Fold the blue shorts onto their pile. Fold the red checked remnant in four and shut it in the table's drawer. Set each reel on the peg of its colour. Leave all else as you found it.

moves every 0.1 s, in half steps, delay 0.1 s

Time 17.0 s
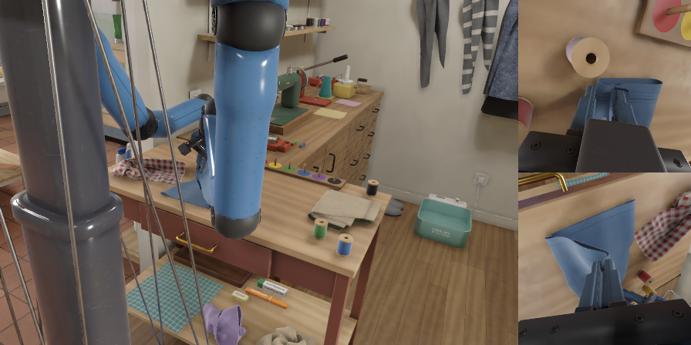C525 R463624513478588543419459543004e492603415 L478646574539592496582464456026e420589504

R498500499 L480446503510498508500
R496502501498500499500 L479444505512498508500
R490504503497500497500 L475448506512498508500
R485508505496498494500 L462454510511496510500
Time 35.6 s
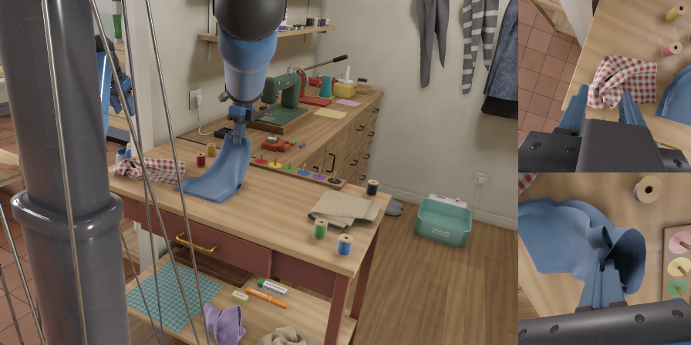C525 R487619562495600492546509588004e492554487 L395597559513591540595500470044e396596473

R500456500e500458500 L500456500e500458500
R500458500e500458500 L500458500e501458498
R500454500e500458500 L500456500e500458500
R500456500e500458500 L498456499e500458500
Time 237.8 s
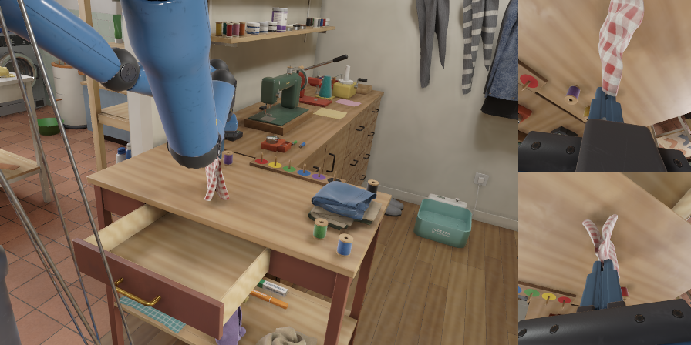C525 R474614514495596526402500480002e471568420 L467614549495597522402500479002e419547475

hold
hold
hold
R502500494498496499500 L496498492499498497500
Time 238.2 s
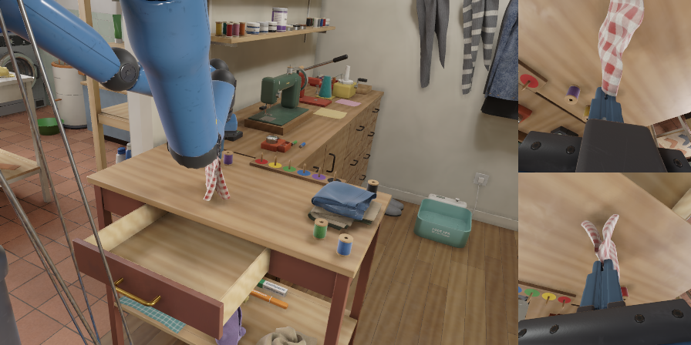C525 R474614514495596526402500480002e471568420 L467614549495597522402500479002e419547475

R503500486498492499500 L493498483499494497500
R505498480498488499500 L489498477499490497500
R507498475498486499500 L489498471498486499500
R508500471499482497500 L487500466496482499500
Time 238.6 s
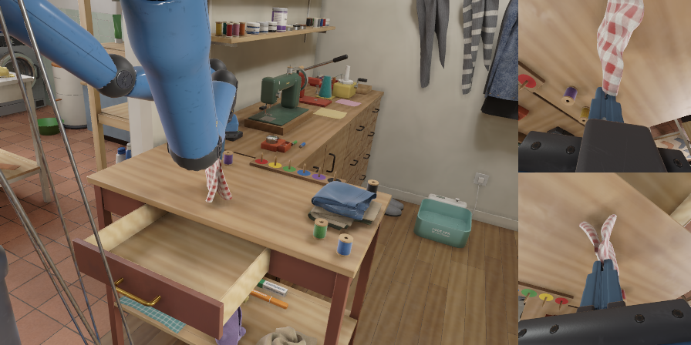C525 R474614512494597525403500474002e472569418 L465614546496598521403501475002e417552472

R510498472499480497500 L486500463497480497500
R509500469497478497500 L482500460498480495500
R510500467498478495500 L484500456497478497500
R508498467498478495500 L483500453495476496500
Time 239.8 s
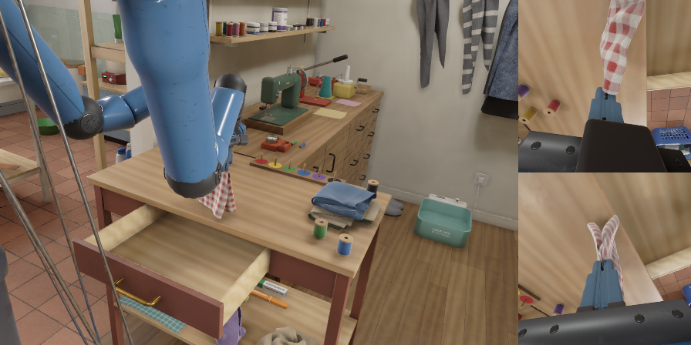C525 R480613491493598517425507434002e473576404 L456614518499599513425508434002e403571453

R501502466496484494500 L488502451496484494500
R500502464496484494500 L486502450496484494500
R500502464496484492500 L486504450496486494500
R499504466496484492500 L488504451498486493500
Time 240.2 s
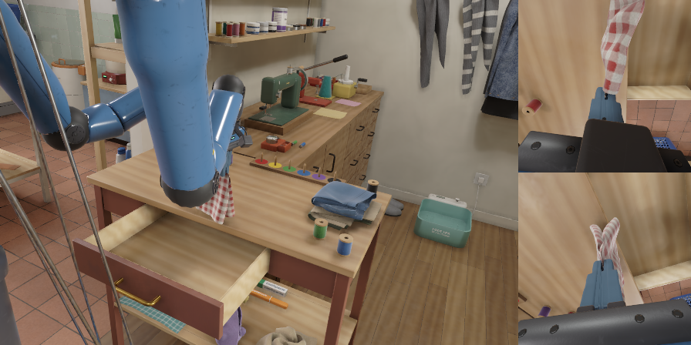C525 R480614484495599514434508425002e472578399 L453614508502599510434509425002e398575446

R499504468498486495500 L488504451498486495500
R500504470498486495500 L489506454496486494500
R500506470498488493500 L491506459496488494500
R499506474498490495500 L491506465498490495500
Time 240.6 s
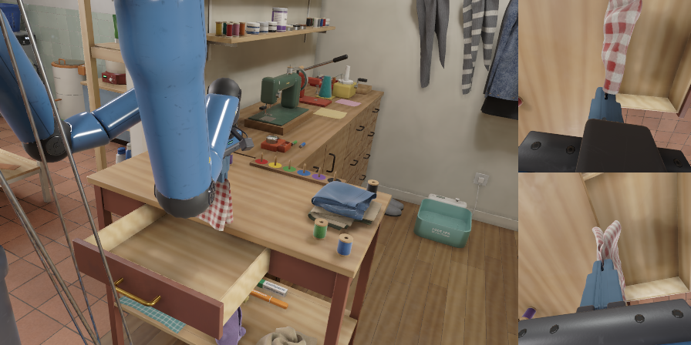C525 R480615476499599512445509417002e471580392 L450615496506599508444510418002e391580437

R499506478498490495500 L492506469499490496500
R501506485499492497500 L495506477499492497500
R501508490499494497500 L499508485498494499500
R502514494498496499500 L500514489498496499500
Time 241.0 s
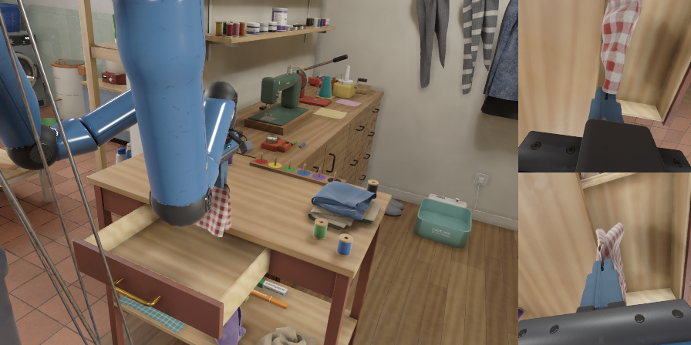C525 R480616472501599511450510414002e470581390 L448616490508599508449511415002e388581434

R501520496 L500520494498498499500
R501528498497498501500 L499528496497498501500
R501536498495498502500 L499536496497498503500
R503542499495498502500 L501542496495498502500
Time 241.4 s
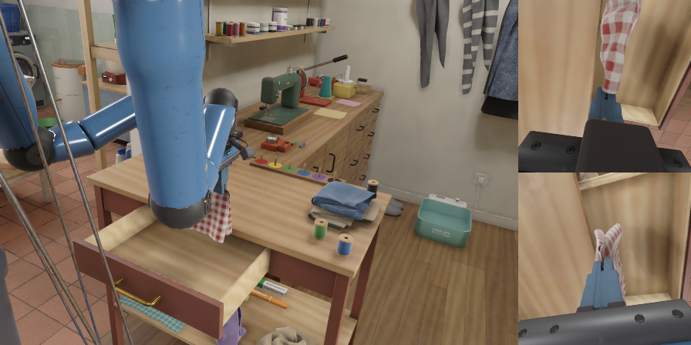C525 R480622471501600509452508413002e470581389 L448622488507600506451509413002e387581432

R503546499497498503500 L501546496495498502500
R501548498495498502500 L501548498495498502500
R501546498495498502500 L499546497495498502500
R500542500495498502500 L499542497495498502500
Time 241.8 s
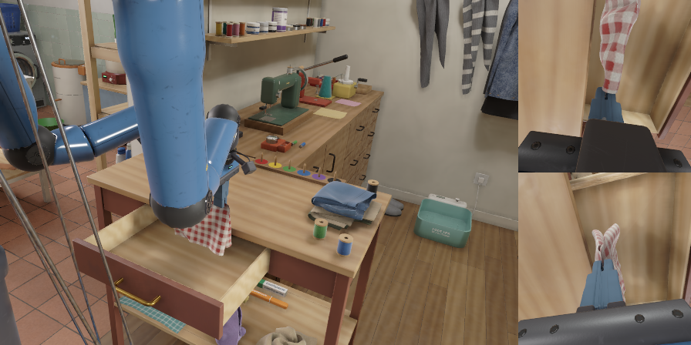C525 R480631471499600505453504412002e471581389 L449631488505600502452505412002e387581433

R500538500 L501538498496498501500
R501530498497500501500 L501530498497500501500
R501522498497500501500 L499522497497500501500
hold
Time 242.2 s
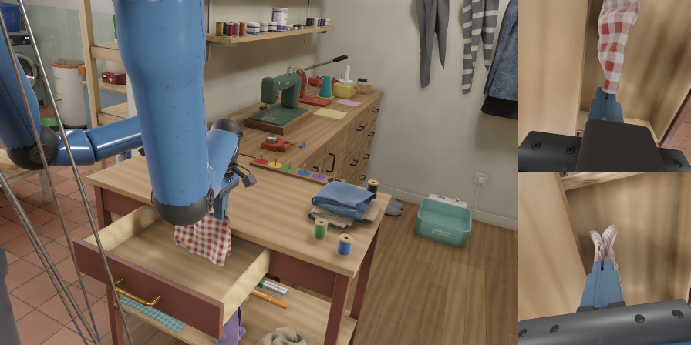C525 R481640471497600502454500411002e471581390 L449640488504600499453501412002e388581434

R498502499 L500502500
hold
hold
hold
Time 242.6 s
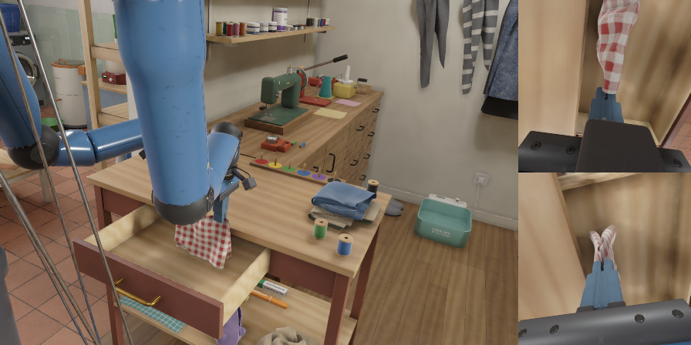C525 R480641471497600502454500411002e471581390 L449641487504600499453500412002e388581434

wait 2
R500506500 L500508500
R500516500 L500516500
R500522500 L500520500
R501520498 L499520497
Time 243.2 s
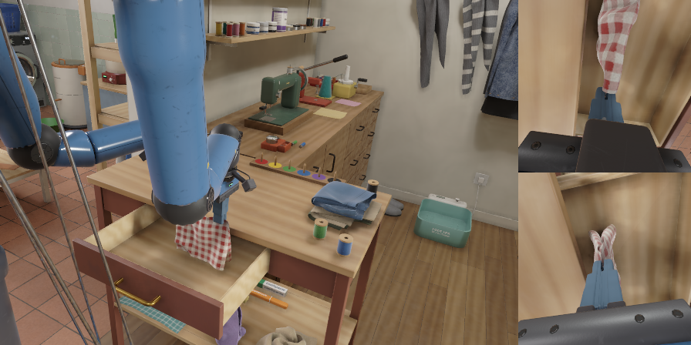C525 R480643470497600501454500411002e471581391 L449643487503600498453500412002e388581434

R496516492 L496518492
R492514487 L492514487
R488512479 L488510479
R487510472 L487510472
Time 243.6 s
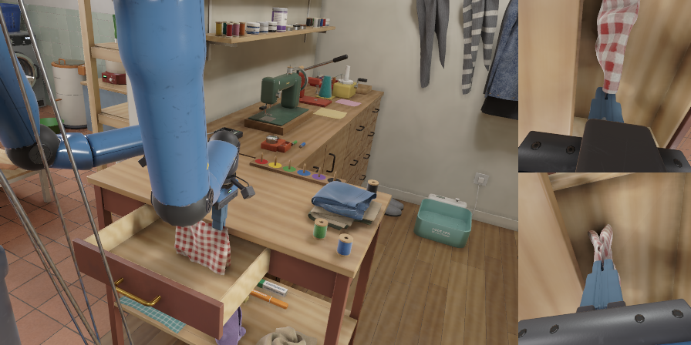C525 R480647469497600501454500411002e471581389 L448647486503600498453500412002e387581433

R485510469 L485512471
R485514471 L485514471
R486516474 L487516472
R487518472 L487518472
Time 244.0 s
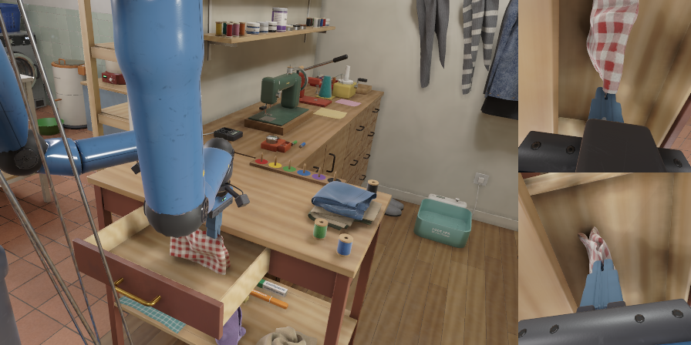C525 R477649463497600502454500411002e470582383 L445650480504600499453501412002e383582428

R487518472 L486520474
R486518474 L485518476
R488518479 L487516478
R491514484 L491514484
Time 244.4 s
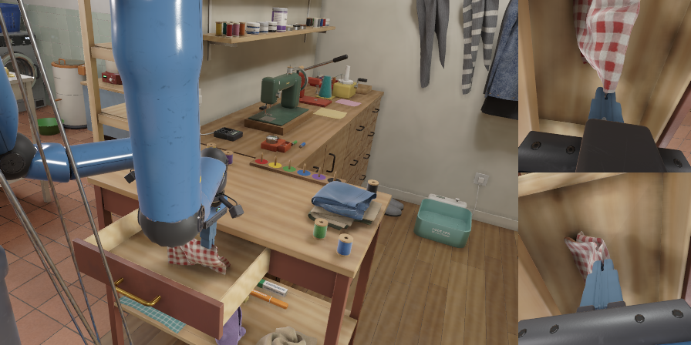C525 R474654457497600502454500411002e469583377 L441654474503600499453500412002e379583425

R494508492 L496508492
R499502497 L499502497
hold
hold
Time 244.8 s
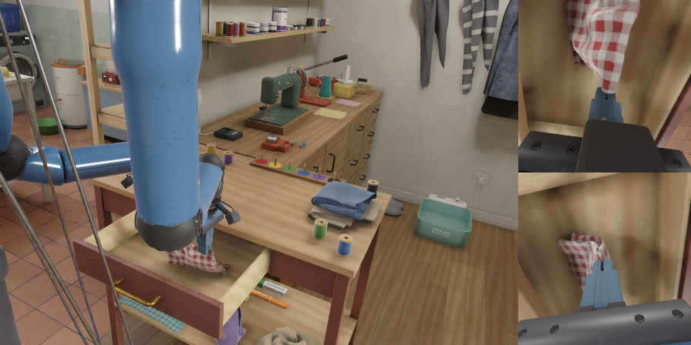C525 R472656455497600502454500411002e468583375 L440656472504600499453500412002e377583423

hold
hold
hold
hold
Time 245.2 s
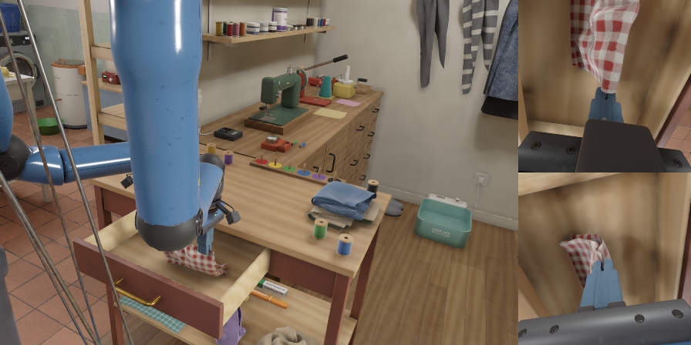C525 R472656455497600501454500411002e469583376 L440656472504600499453500412002e377583423

hold
R496504492497500501500 L496504492497500501500
R491510482495500502500 L491510482495500502500
R486516474494500504500 L486516474494500504500
R483520471492500504500 L484520469492500504500
R484522469492500504500 L484522469492500504500
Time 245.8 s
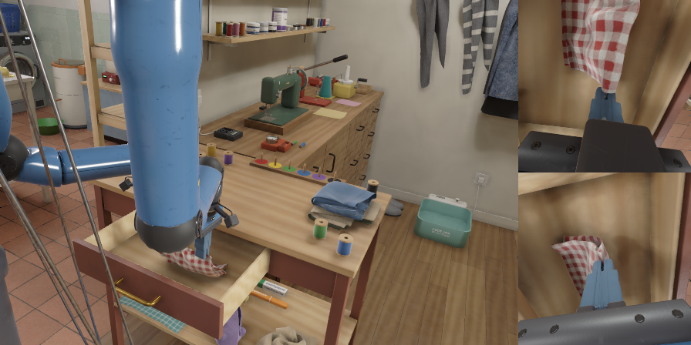C525 R471658452495600498454496412002e468583374 L439658469502600496453497412002e376583422

R485522469492500504500 L485522471492500504500
R486522474492500506500 L486522474492500504500
R487522476492500506500 L487524476492500504500
R490522480492500504500 L488524479492500504500
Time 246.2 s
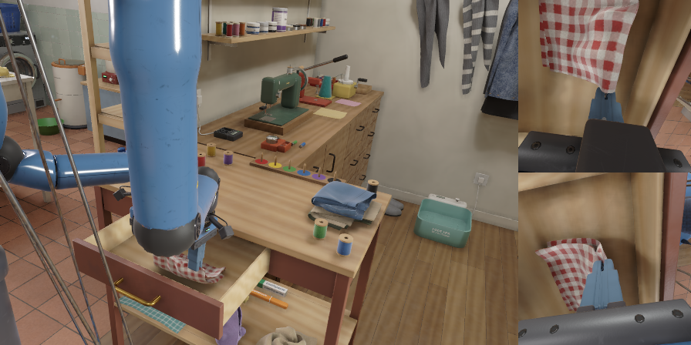C525 R467663445492599493454490412002e468583373 L435663462499599490453491412002e375583421

R490524480492500504500 L490524481492500504500
R490524481494500504500 L493522483494500504500
R493524485495500502500 L493522485495500502500
R496524488495500502500 L493524489495500502500
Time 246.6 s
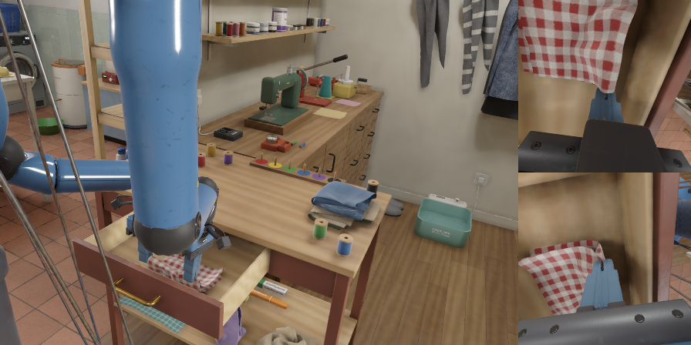C525 R465668441489599487454483413002e468583373 L433669458496599485454485413002e376583422

R494524492 L494526492495500502500
R496524494497500501500 L496524492
R496524494497500501500 L496522492497500501500
R498520495497500501500 L498520495497500501500
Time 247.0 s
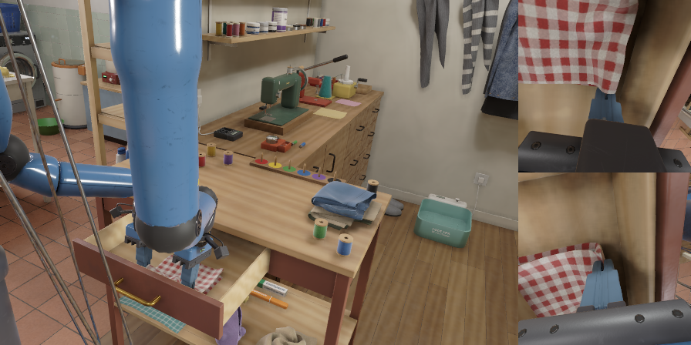C525 R464674439488598484454480413002e468583376 L432675455494598481454481413002e378583423

R498514495 L499514497
R499506497 L498508499
L500502500
hold
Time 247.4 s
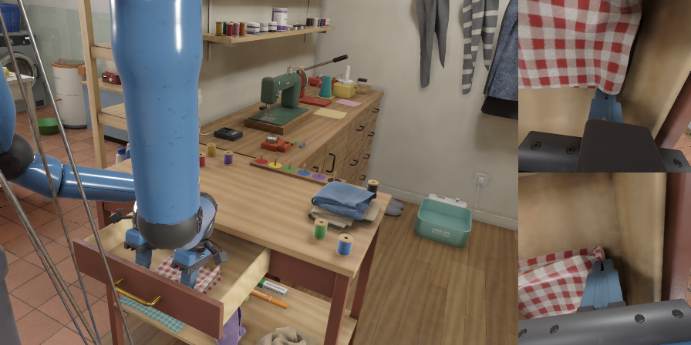C525 R463677438487598483454479413002e468583377 L431678455494598480454480414002e379583424

hold
R500500500500500500520 L500498500500500500520
R502498501 L500496500
R502496501 L500496500
R500494500 L502494501
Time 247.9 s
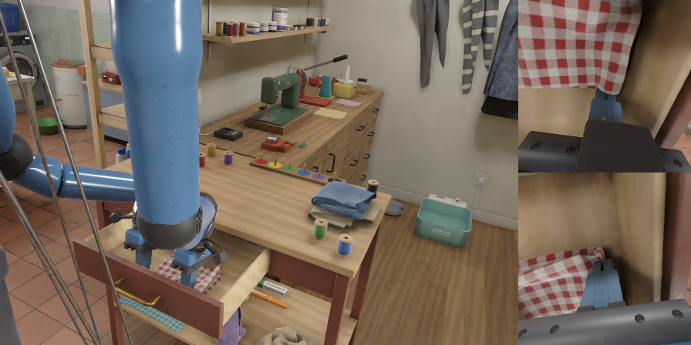C525 R463677438487598483454479413005e468583376 L431677455494598480454480414002e378583424

hold
R499496502 L499496502
R501496503 L499496502
R501494503 L500496500
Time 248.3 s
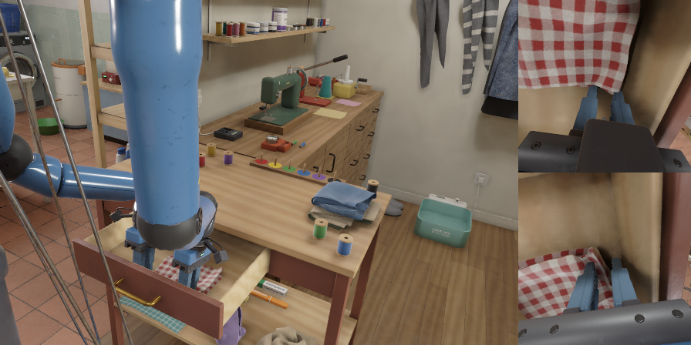C525 R463676438487598483454479413022e468583376 L432676455494598480454480414022e378583424

R501490503 L500492500
R501486503 L501486503
R502480501 L501478503
R502474501503500499500 L501474503503500499500
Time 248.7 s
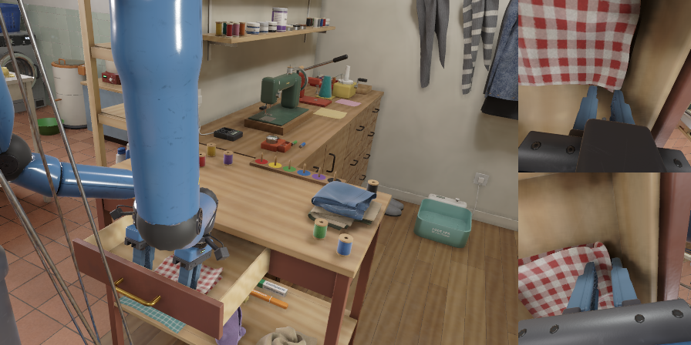C525 R464674439487598483454479413022e468583376 L432674456494598480454480414022e378583423

R501472503 L501472503
R501474504503500499500 L503472503503500499500
R502478505503500499500 L501478504503500499500
R502484501 L501484503503500499500
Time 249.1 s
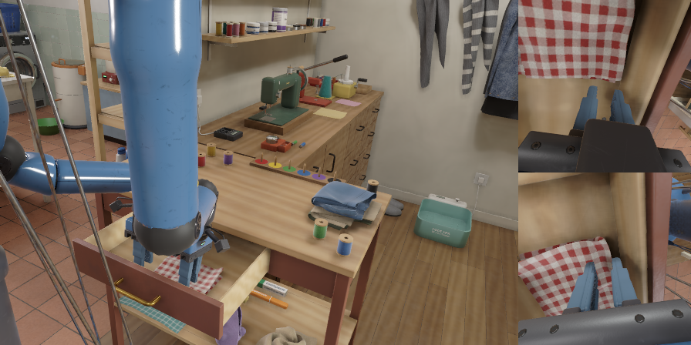C525 R464668439488598485454481413022e468583373 L432668456495598482454482413022e375583422

R502492501
hold
L500500500
hold
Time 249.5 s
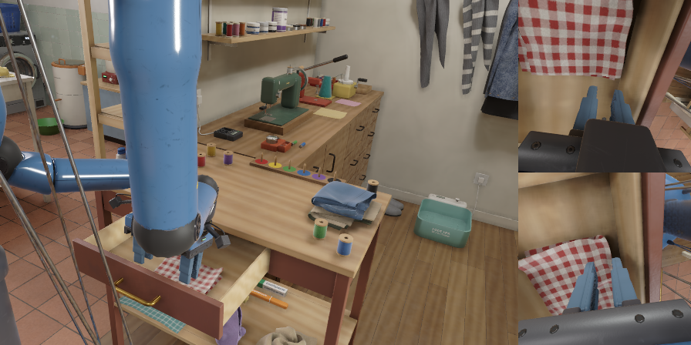C525 R465666440488598486454482413022e468583372 L432666457495598483454483413022e374583421

R500496500501500498508 L500498500500500500503
R501488503503498499500 L500488500503500499500
R503476503503496497500 L500476500504500499500
R506464502506496496500 L499466497507500498500
R507458505506496496500 L499460497509500499500
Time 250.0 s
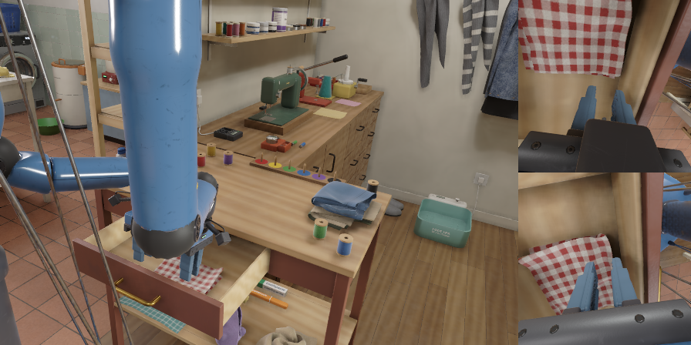C525 R465663440490599487455484412022e468583371 L432664457496599485454485413025e373583420

R507454505506494496500 L499458497511500498500
R510452508508492494500 L499458496511500498500
R513454507506492494500 L499466496510500497500
R513456507506492494500 L499474496510500497500
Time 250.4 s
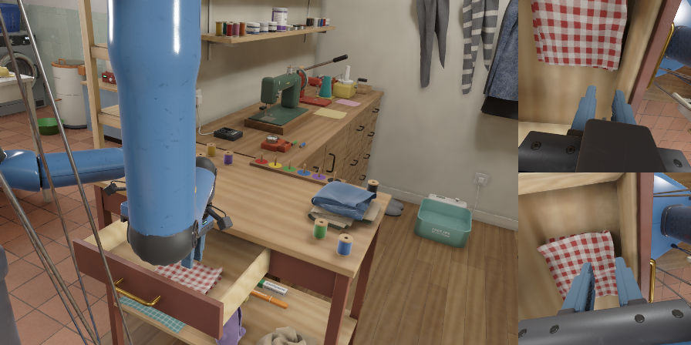C525 R467653441494600492459490409030e468583367 L432655456498600493453493412025e368583416

R521460507507490492500 L499484491510500497500
R532462505507488492500 L497490484508500496500
R545462503508486490500 L495494477508500496500
R557462501508484490500 L491494471508500496500
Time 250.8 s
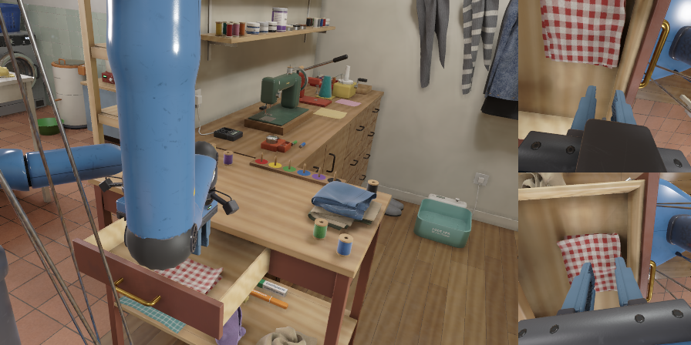C525 R472644443500600497466497406030e468583364 L432650454500600500453500411025e363583414

R570462501508482488500 L491494467508500496500
R580462503509480486500 L490496462508500496500
R586464503507478486500 L491496461508500494500
R589468502507478487500 L491496461506500496500
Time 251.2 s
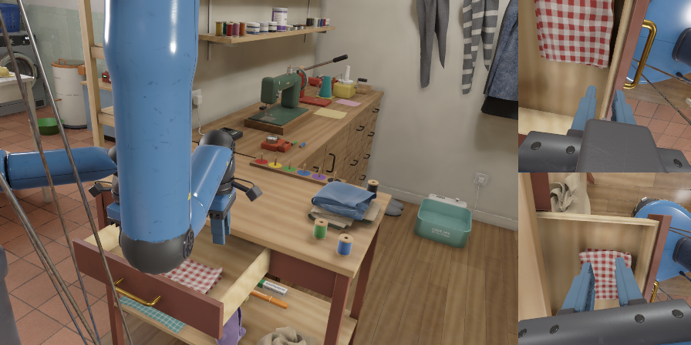C525 R489634443509599505481507402030e466583362 L430649446503600507454508412025e353581412

R589472502505478487500 L492498463504500495500
R588476504505478487500 L493502466505502498500
R583482506502480488500 L495508466505502498500
R580490507500482487500 L497516467
